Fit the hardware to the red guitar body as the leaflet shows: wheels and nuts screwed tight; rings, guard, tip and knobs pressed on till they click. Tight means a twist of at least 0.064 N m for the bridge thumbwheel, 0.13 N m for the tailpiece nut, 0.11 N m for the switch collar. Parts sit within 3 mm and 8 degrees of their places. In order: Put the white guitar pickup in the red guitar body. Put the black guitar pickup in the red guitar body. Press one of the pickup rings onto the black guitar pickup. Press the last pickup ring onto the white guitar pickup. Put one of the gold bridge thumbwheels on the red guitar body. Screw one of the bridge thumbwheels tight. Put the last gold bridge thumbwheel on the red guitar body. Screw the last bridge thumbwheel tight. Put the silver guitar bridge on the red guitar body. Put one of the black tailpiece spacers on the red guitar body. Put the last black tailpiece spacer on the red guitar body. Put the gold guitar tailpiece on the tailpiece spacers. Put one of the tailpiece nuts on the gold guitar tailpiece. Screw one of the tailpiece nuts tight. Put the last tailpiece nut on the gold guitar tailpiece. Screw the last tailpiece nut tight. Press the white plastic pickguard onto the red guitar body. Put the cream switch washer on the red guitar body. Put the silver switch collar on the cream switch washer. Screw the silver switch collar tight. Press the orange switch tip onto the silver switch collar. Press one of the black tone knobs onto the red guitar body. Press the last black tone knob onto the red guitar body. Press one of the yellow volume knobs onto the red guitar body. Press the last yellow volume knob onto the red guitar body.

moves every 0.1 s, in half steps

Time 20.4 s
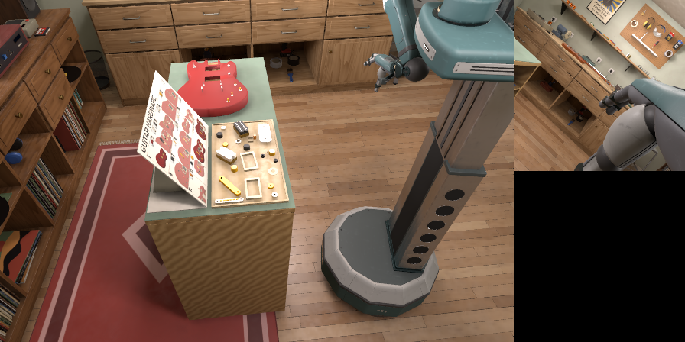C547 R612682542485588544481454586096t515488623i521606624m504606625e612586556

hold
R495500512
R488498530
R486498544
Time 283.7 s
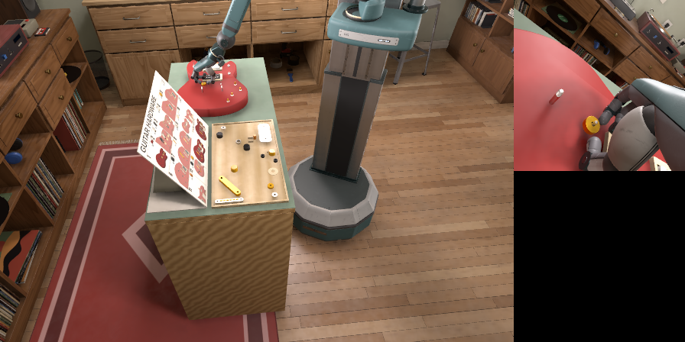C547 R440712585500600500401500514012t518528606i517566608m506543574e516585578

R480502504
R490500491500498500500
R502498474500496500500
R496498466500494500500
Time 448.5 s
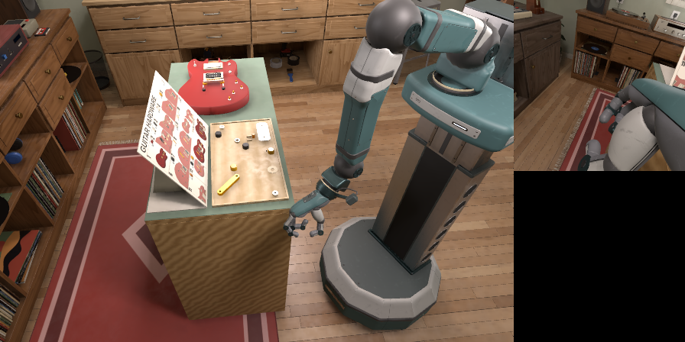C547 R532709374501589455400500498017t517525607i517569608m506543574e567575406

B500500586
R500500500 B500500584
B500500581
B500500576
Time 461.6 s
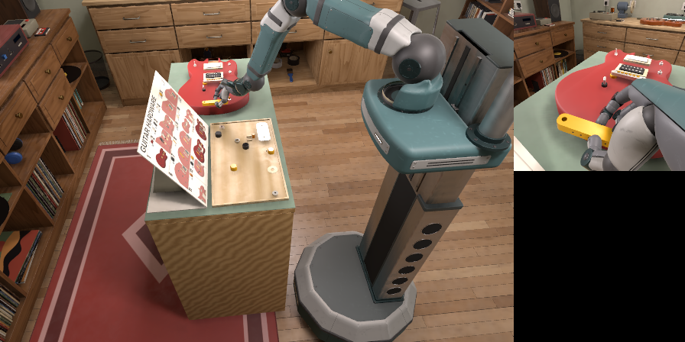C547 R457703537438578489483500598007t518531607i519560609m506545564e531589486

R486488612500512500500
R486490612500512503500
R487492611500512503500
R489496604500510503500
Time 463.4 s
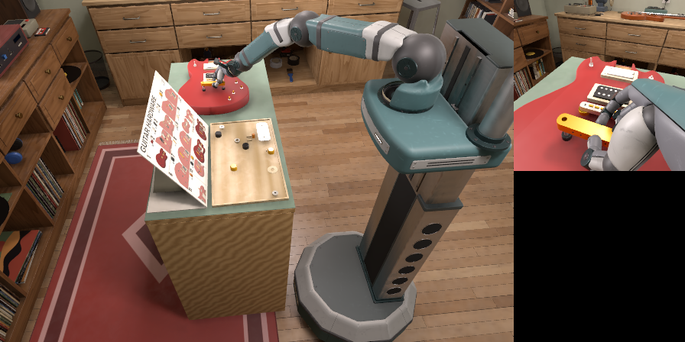C547 R452705573440579494495503600007t518531607i519560609m506545564e537614494

hold
hold
hold
R500506500
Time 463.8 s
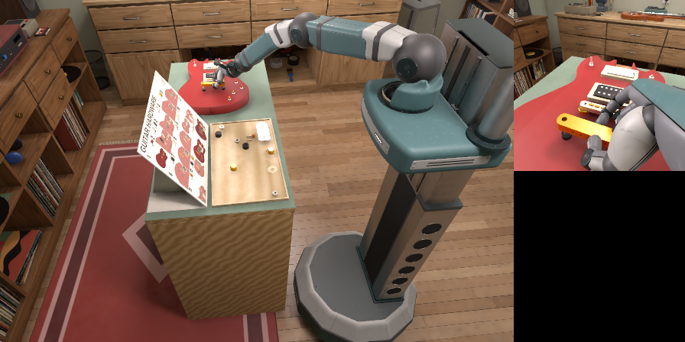C547 R452706573439579494495503600007t518531607i519560609m506545564e537614494

R500514500
R501518499
R500516500
hold
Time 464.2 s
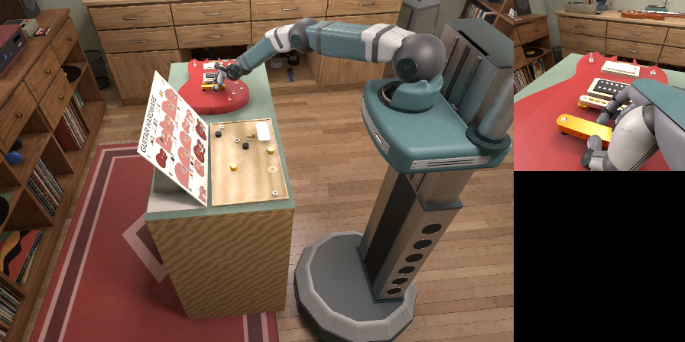C547 R452709573440579494495503600007t518531607i519560609m506545564e537618494

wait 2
Rt500502499i500494497m500500499
R500500500t500501499i500498499m500500499
Rt500499500i500501500m500500501
Rt500496500i500503500m500500501
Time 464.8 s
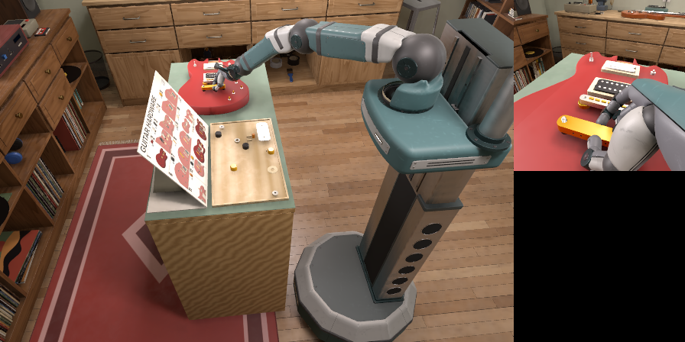C547 R452709573439579494494503600008t518530607i519561609m506545563e537619494

Rt500494500i500505500
Rt499494501i499508499m500499504
Rt500499499i499505499m500498507
Rt500501499m500498508
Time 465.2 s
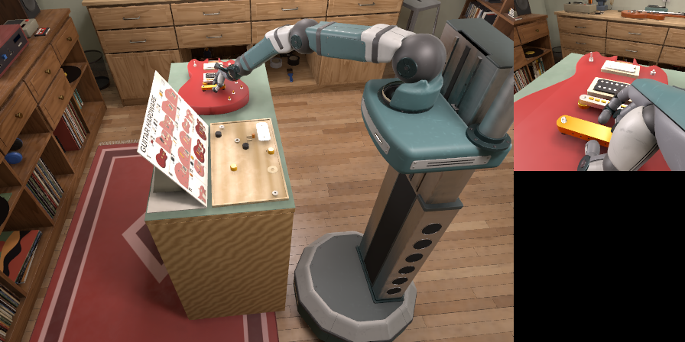C547 R452709573439579494495503600017t517524607i518568608m506544567e537619494

Rt500502499m500500506
Rm500500504
Rm500500504
Rm500501505
hold
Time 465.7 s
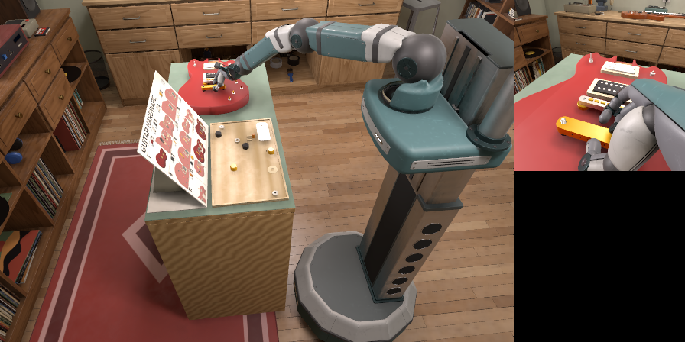C547 R452709573439579494495503600014t517526607i518568608m507543573e537618494

hold
R499506499499500499500m499501503
hold
hold
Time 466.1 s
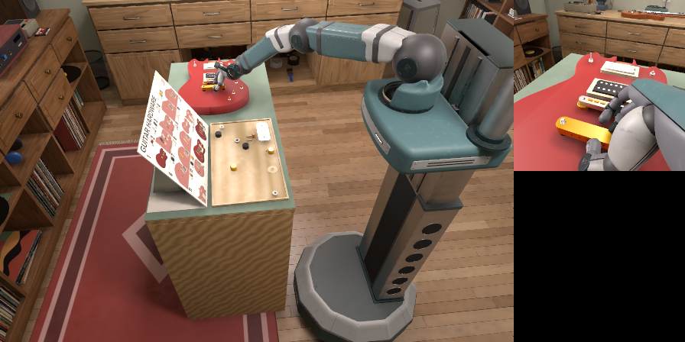C547 R452709573440580494494503600015t517526606i518568608m506543575e537618494

R498486496500500500500
R504468490
R523460472501500501500m500501500
R549468450m500500498
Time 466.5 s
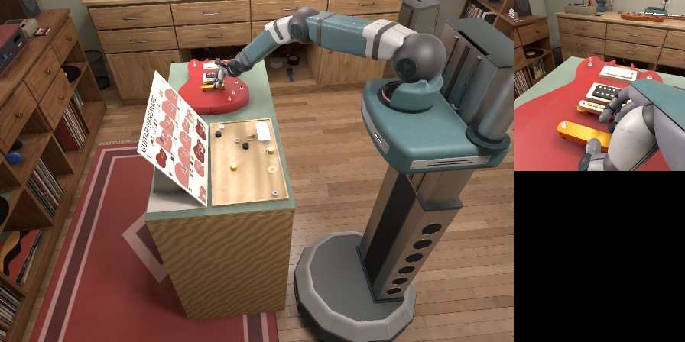C547 R454704571440580494494503600015t517526606i518568608m506544577e537608495

R564480434501500501500
R569492428
R571502426500500500500
R571504426501500501500
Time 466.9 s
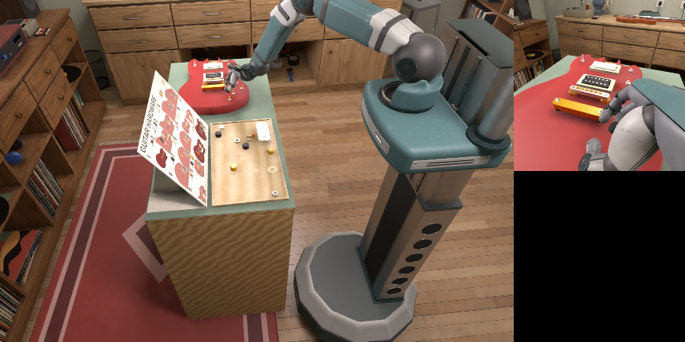C547 R468701557439579496495502600015t517526606i518568608m506544575e538589494

R571506426
R571506426
R565506432500500500500
R558506440501500501500
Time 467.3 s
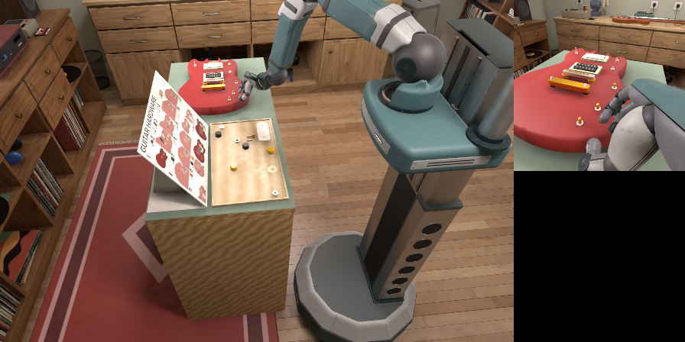C547 R483702543438579497495500600015t517526606i518568608m506544575e540581492

R542504454
R526504469
R511502485
hold
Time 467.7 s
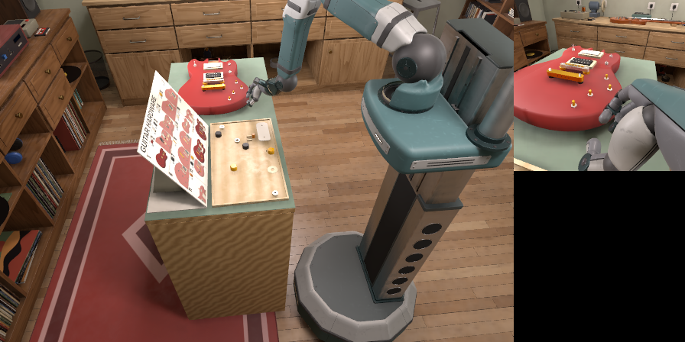C547 R489703536438578497495500600015t517526606i518568608m506544575e541579492

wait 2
B500500501
B500500505
B499500512
B499500519
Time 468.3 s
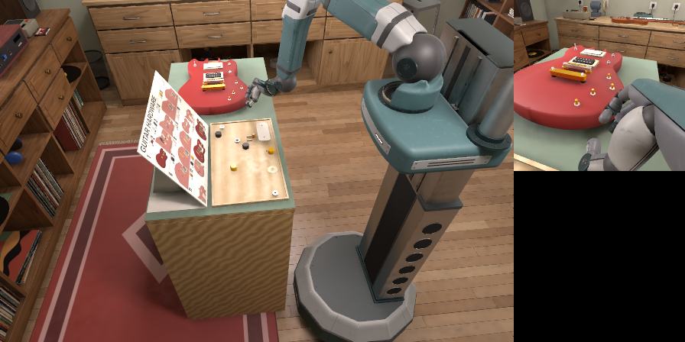C547 R488703534438578496494500600015t517526606i518568608m506544575e540579491

B498500525
R500500497 B498500530
B498500536
B498500542
